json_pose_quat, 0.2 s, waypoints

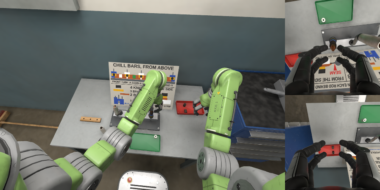R 464 -284 1042, 0 0 -100, -1 100 0, 35, tips 18 -26 146, 18 26 146, -18 26 146, -18 -25 146. L 496 -21 981, 0 0 -100, 14 99 0, 23, tips 19 20 147, 18 -20 147, -18 -20 147, -18 19 147. Base. Head 5 55. Camera 106 5 1667, 57 5 -82, 9 -100 0
{"right": {"position": [0.464, -0.284, 1.042], "rotation": [0.000, -0.004, 1.000, 0.002], "gripper": 0.035, "thumb": [0.018, -0.026, 0.146], "index": [0.018, 0.026, 0.146], "middle": [-0.018, 0.026, 0.146], "ring": [-0.018, -0.025, 0.146]}, "left": {"position": [0.496, -0.021, 0.981], "rotation": [0.001, 0.072, 0.997, -0.001], "gripper": 0.023, "thumb": [0.019, 0.020, 0.147], "index": [0.018, -0.020, 0.147], "middle": [-0.018, -0.020, 0.147], "ring": [-0.018, 0.019, 0.147]}, "base": [0.000, 0.000, 0.000], "head": [0.086, 0.959]}

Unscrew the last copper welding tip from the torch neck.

{"right": {"rotation": [0.003, 0.000, 1.000, -0.004], "gripper": 0.036, "thumb": [0.018, -0.025, 0.146]}, "left": {"position": [0.493, -0.028, 0.981], "rotation": [0.000, 0.225, 0.974, 0.000], "thumb": [0.018, 0.019, 0.146], "index": [0.018, -0.020, 0.146], "ring": [-0.018, 0.020, 0.147]}, "head": [0.099, 0.958]}
